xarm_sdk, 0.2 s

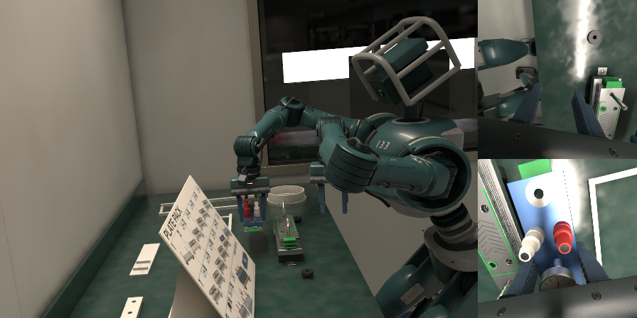R 481 -35 873, 0 0 -100, 100 2 0, 52. L 267 124 933, 0 0 -100, 97 -24 0, 44. Base. Camera 461 1409 1365, 3 -98 -21, -100 -1 -8
right.set_servo_cartesian([480.7, -35.2, 873.0, -179.9, -0.1, 90.9])
right.set_gripper_position(401)
left.set_servo_cartesian([267.0, 124.0, 933.2, -180.0, 0.0, 76.3])
left.set_gripper_position(340)
base.move(0.0, 0.0, 0.0)

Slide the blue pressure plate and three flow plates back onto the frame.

right.set_servo_cartesian([476.6, -32.4, 893.0, -179.9, -0.1, 90.9])
right.set_gripper_position(323)
left.set_servo_cartesian([266.9, 124.2, 933.3, -180.0, 0.0, 76.3])
base.move(-0.2, -0.1, 0.0)
